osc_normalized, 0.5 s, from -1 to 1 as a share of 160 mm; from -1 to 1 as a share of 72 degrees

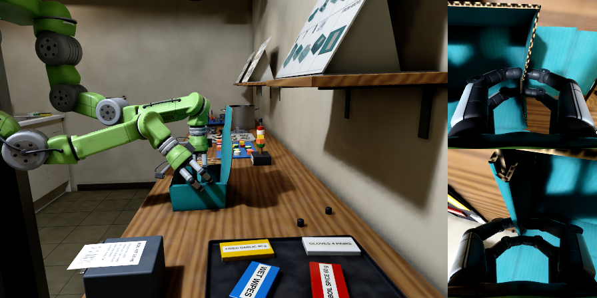R 601 -81 69, 68 -16 -72, -6 96 -27, 5, tips 18 -13 132, 18 9 123, -18 4 132, -18 -6 132. L 562 132 40, 0 0 -100, -7 100 0, 0, tips 18 8 130, 18 -7 130, -18 -7 130, -18 8 130. Base. Camera 649 -911 361, 0 98 -21, 100 -1 -3

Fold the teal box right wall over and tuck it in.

[0.006, 0.001, -0.020, -0.008, 0.001, -0.001, 1.00, 0.000, 0.000, 0.000, 0.000, 0.000, 0.000, 0.000, 0.000, 0.000, 0.000, 0.000, 0.000, -0.001, -0.041, -0.009, 0.000, 0.000, 0.000, 1.00, 0.000, 0.000, 0.000, 0.000, 0.000, 0.000, 0.000, 0.000, 0.000, 0.000, 0.000, 0.000, 0.000, 0.000, 0.000]
